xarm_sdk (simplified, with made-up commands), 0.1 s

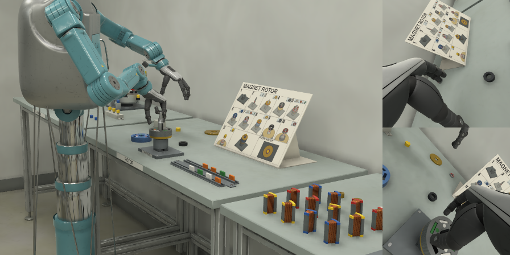R 342 7 130, 2 -2 -100, 83 55 1, 30, tips 16 16 124, 16 78 126, 6 43 68. L 409 230 193, 0 0 -100, -94 34 0, 96, tips 15 12 123, 22 -105 124, 4 -106 126. Base. Camera 430 -2204 551, 2 98 -20, 100 -2 1
right.set_servo_cartesian([341.9, 6.8, 130.0, 179.4, 1.4, 123.6])
right.set_gripper_position(263)
right.move_thumb(15.8, 15.7, 124.4)
right.move_index(15.6, 77.6, 125.6)
right.move_middle(6.4, 43.0, 68.4)
left.set_servo_cartesian([408.6, 230.2, 193.0, -180.0, 0.1, -109.7])
left.set_gripper_position(850)
left.move_thumb(14.9, 12.1, 123.0)
left.move_index(21.7, -105.4, 124.0)
left.move_middle(3.6, -105.6, 125.7)
base.move(0.0, 0.0, 0.0)

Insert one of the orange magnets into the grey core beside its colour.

right.set_servo_cartesian([351.4, -10.6, 170.8, 179.5, 1.5, 118.1])
right.set_gripper_position(262)
right.move_thumb(15.4, 15.6, 124.4)
right.move_index(14.6, 77.8, 125.7)
right.move_middle(6.4, 43.4, 73.4)
left.set_servo_cartesian([408.3, 230.1, 192.9, -180.0, 0.2, -109.5])
left.move_thumb(15.0, 12.3, 123.0)
left.move_index(21.7, -105.4, 123.9)
left.move_middle(3.6, -105.1, 125.7)
base.move(0.0, -0.2, 0.0)
